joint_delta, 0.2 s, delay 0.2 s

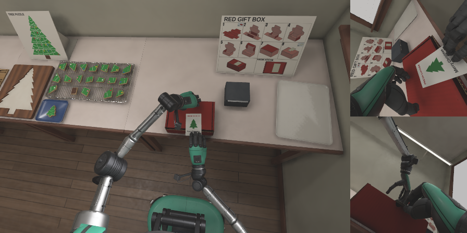R joints 11 26 -47 106 80 44 -67, 519 -39 889, 94 15 -31, 30 5 95, 0, tips 15 41 125, 21 53 125, 4 54 125, -13 51 122, -28 51 109. L joints 73 11 -56 63 54 -68 -34, 660 3 908, 27 24 -93, -38 92 12, 69, tips 15 -5 124, 21 -89 126, 4 -89 125, -12 -90 122, -28 -91 109. Torso joints 238. Base. Camera 267 -93 1764, 36 16 -92, 13 -98 -12

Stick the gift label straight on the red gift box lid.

R499498508512513490484500t501508498i500498499m500499499r501496498l500500500 L501498499495500500498501t500500500i500499499m500500500r500500500l500500500 B500500500
